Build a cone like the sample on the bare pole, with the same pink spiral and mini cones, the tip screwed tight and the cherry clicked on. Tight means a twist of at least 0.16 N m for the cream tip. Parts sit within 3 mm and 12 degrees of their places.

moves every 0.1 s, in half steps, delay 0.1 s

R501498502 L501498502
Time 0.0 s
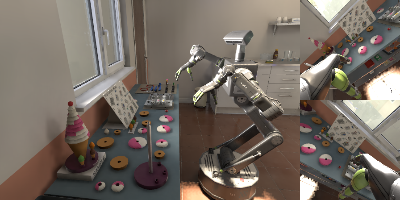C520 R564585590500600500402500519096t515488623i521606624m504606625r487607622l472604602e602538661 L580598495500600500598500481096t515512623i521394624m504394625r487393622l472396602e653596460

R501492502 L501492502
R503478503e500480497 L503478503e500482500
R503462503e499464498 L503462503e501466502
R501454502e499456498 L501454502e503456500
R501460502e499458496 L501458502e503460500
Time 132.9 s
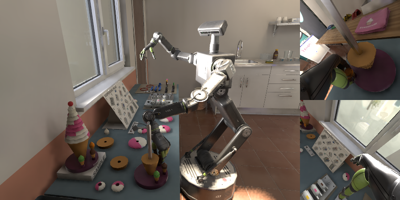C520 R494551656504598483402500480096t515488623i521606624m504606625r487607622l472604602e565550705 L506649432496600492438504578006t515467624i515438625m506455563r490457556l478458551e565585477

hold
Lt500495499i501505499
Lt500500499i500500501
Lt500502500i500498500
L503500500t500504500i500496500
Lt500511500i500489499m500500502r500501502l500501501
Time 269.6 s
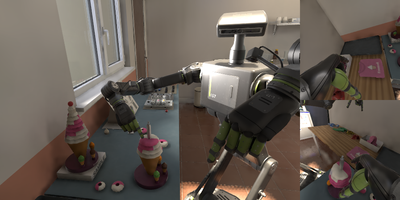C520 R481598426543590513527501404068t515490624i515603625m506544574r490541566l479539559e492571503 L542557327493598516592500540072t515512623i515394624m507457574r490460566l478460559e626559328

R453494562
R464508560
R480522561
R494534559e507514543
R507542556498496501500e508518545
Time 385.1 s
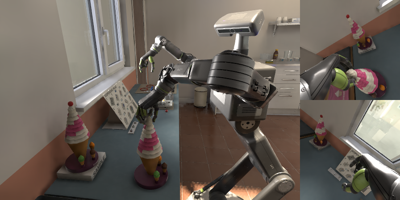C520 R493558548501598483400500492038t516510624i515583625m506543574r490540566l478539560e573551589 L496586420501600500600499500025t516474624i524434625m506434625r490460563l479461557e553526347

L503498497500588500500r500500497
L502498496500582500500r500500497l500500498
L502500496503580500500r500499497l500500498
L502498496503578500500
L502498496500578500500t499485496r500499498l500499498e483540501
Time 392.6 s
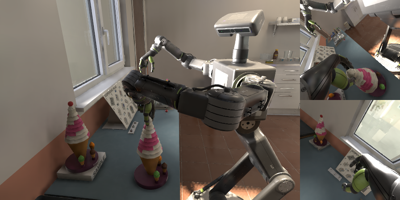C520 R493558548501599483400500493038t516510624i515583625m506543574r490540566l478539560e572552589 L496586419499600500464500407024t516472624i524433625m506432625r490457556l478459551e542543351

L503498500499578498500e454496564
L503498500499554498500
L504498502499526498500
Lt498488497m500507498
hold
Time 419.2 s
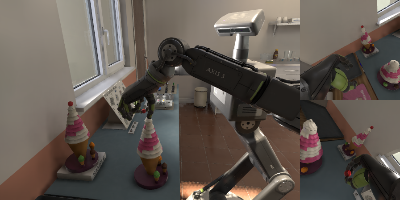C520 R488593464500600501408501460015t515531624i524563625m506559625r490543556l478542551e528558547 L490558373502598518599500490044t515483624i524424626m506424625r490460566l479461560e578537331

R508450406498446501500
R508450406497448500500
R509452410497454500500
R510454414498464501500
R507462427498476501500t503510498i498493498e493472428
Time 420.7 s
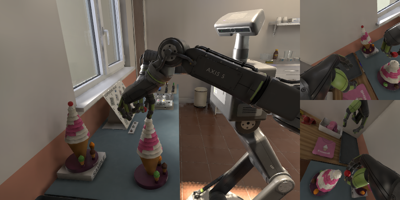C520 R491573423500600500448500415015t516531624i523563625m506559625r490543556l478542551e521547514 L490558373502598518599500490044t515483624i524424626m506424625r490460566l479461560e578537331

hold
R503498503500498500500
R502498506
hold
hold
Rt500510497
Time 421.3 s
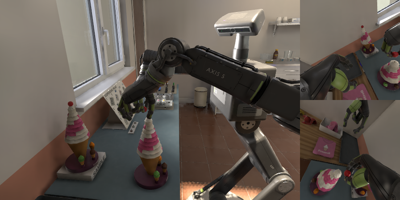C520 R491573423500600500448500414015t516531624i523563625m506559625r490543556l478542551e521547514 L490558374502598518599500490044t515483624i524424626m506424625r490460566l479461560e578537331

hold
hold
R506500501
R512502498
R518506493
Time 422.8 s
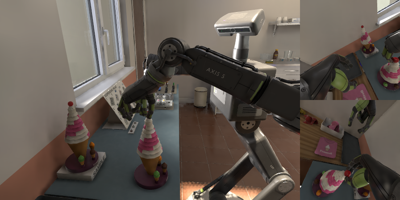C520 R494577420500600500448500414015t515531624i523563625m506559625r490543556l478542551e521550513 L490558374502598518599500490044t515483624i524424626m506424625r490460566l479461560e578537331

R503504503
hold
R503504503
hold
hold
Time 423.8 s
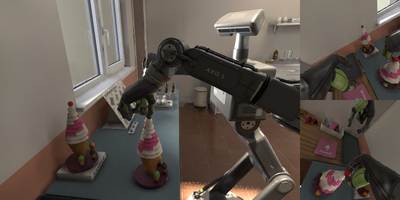C520 R494576421500600500448500414015t515531624i523563625m506559625r490543556l478542551e521549513 L490558373502598518599499490044t515483624i524424626m506424625r490460566l479461560e578537331

R487492513
R489496512
R492498509
R497498505
R500498503
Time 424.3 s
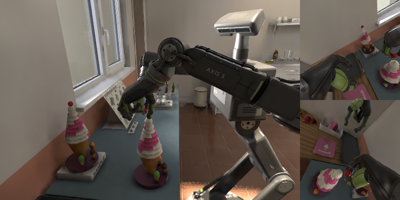C520 R491575423500600500448500414015t515531624i523563625m506559625r490543556l478542551e521549514 L490558374502598518599500490044t515483624i524424626m506424625r490460566l479461560e578537331

hold
R503498503
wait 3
R506498501498500501500
R512498498500500503500
R519500495
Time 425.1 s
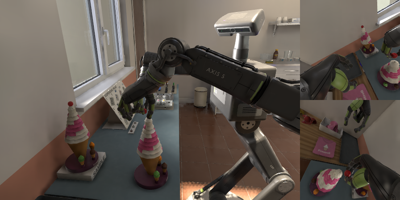C520 R491575422500600500448499414015t515531624i523563625m506559625r490543556l478542551e521549514 L490558373502598518599500490044t515483624i524424626m506424625r490460566l479461560e578537331

R522502492500500503500
R521504494500500503500
R515504496
R507504499
R501504502
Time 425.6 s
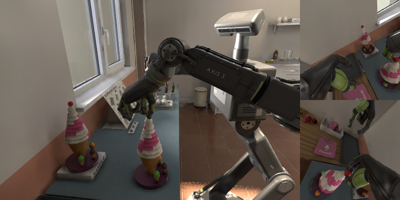C520 R495576420498600500448499414015t515531624i523563625m506559625r490543556l478542551e521550514 L490558373502598518599500490044t515483624i524424626m506424625r490460566l479461560e578537331

R498504501
R498504501
R501504502
R500504503
R500506503
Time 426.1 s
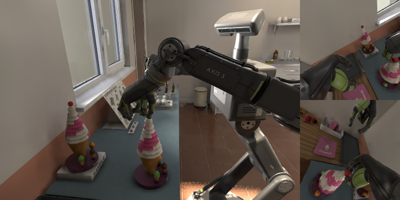C520 R494578420498600500448499414015t515531624i523563625m506559625r490543556l478542551e521550513 L490558374502598518599500490044t515483624i524424626m506424625r490460566l479461560e578537331

R501508502
hold
Rt503510497m500498499
hold
hold
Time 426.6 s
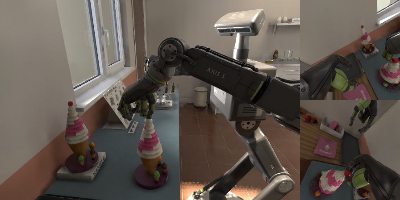C520 R494578420498600500448499414015t515531624i523563625m506558625r490543556l478542551e521551513 L490558374502598518599500490044t515483624i524424626m506424625r490460566l479461560e578537331

Rt501505499i500497499m500499500
R501498504t499500500i500499500m500500501
Rt500498500i500502500m500502500
R501496502t500496500i500504500m500504500
R501494502t500492500i500509500m500512500r500499502l500499501
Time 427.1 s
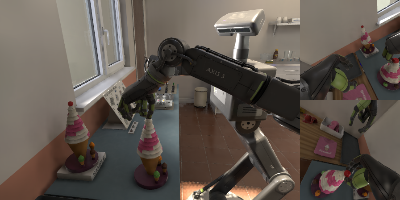C520 R494578420498600500448499414018t515529624i524564625m506560625r490543556l478542551e521551513 L490558373502598518599500490044t515483624i524424626m506424625r490460566l479461560e578537331

R504488502i500507500m500511500r500497503l500500503
R505482503t500496500i500503500r500498506l500499503
R504478502r500499504l501498506
R503480503
R503482503r500500502l500500503
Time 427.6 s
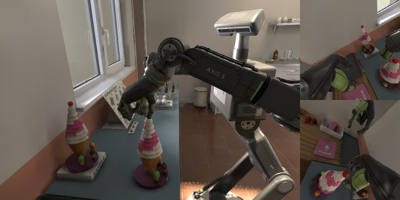C520 R494574420498600500448499414034t515522624i524571625m506571625r490540562l478539557e521549513 L490558374502598518599500490044t515483624i524424626m506424625r490460566l479461560e578537331

Rr500500502l500500502
Rr500500502
Rr500500502
Rr500500502
Rt500505500i500495500m500495500r500500502
hold
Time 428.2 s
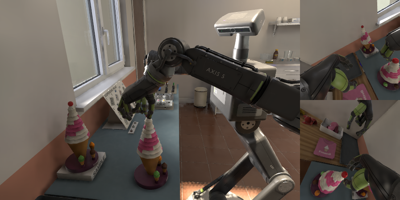C520 R494573420498600500448499414034t515522624i524571625m506571625r490540565l478539559e521548513 L490558373502598518599500490044t515483624i524424626m506424625r490460566l479461560e578537331

R503500503t500505500i500495500m500495500
R504500502t500504500i500495500m500495500
R504500502t500504500i500495500m500495500
R504500502t500504500i500495500m500495500e500494497
R505502503t500504500i500495500m500495500
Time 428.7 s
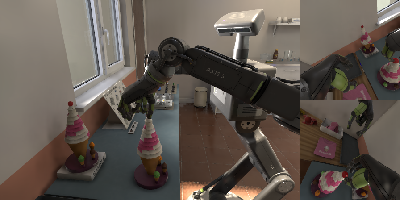C520 R495574420498600500448499414016t515530624i524561625m506562625r490540566l478539559e521548513 L490558374502598518599500490044t515483624i524424626m506424625r490460566l479461560e578537331

Rt500504500i500495500m500495500
R504500502t500504500i500495500m500495500
R504502502t500504500i500495500m500495500
R504504502t500504500i500494500m500495500
R503504503t500504500i500500499m500495500
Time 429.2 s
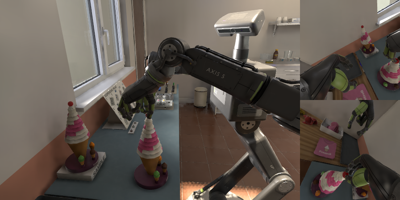C520 R495575420497600500448498414004t515536624i524554626m506555626r490540566l478539559e521548513 L490558373502598518599500490044t515483624i524424626m506424625r490460566l479461560e578537331

R504506505t500501499i499498499m500499499
R504510505t500505498i499497498m500498498r500500499
Rt500507498i499495499m500497498r500500497l501500498
R504512505
R504514505m500496499r500500497l501500497
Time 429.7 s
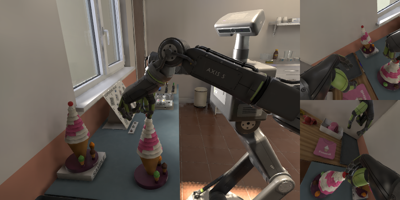C520 R495575420497600499448498414002t515537624i524554626m506555625r490540564l479539558e521548514 L490558373502598518599500490044t515483624i524424626m506424625r490460566l479461560e578537331

R504516505t500505498r500501497
R503498503500500500500l500500498
R504498505
Rt500505499r500501499l500501499
Rr500501499l500501499
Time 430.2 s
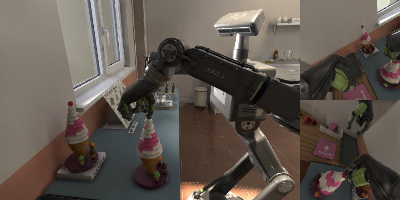C520 R495575420497600499448497414000t515542623i524552625m506551624r490542560l478541554e521548514 L490558374502598518599500490044t515483624i524424626m506424625r490460566l479461560e578537331

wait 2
R504494505503500500500
R505484503t500496500i500503500m500505500r500500501l501499501
R507464505t500485501i501513501m500516501r500500502l501498503
R509448508t500478502i501518501m500520501r499501504l500499504
R514442514t500482501i500518500m500518501l500500504
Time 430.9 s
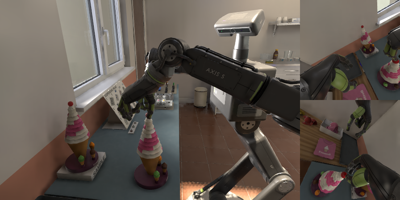C520 R496568421497600500448498414021t515529624i524563626m506566625r490542562l479539557e522544513 L490558374502598518599500490044t515483624i524424626m506424625r490460566l479461560e578537331

R519446520i499512499r500500502l500500502
R524458529t500496500m500504500l500500501
R530472537r500499501
R541486550r500499501
R547494554
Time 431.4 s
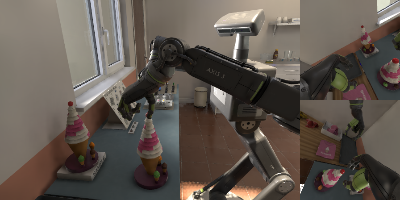C520 R501559428497600500448498415042t515519625i523575625m506575625r490541565l478539559e522540518 L490558373502598518599500490044t515483624i524424626m506424625r490460566l479461560e578537331

R545492551r500499501
R538488544e506492536
R527486530
R515488519
hold
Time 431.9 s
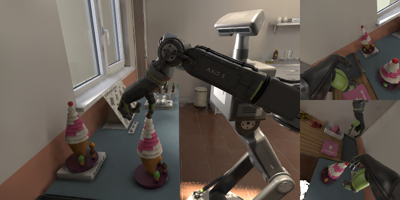C520 R511556439497600500448498415042t515518625i523575625m506575625r490540566l478539559e524539530 L490558374502598518599500490044t515483624i524424626m506424625r490460566l479461560e578537331

R503496503
hold
hold
hold
hold
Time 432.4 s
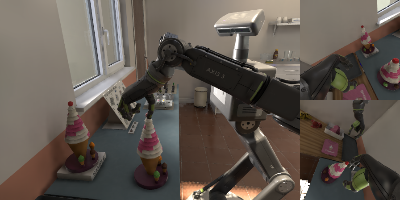C520 R511556439497600500448498415042t515518625i523575625m506575625r490540566l478539559e524539530 L490558373502598518599500490044t515483624i524424626m506424625r490460566l479461560e578537331

hold
hold
hold
hold
hold
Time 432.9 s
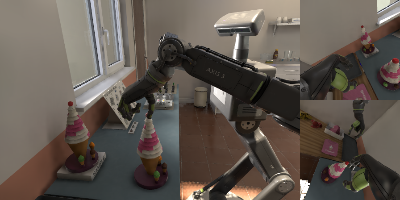C520 R511556439497600500448498415042t515518625i523575625m506575625r490540566l478539559e524539530 L490558374502598518599500490044t515483624i524424626m506424625r490460566l479461560e578537331

done
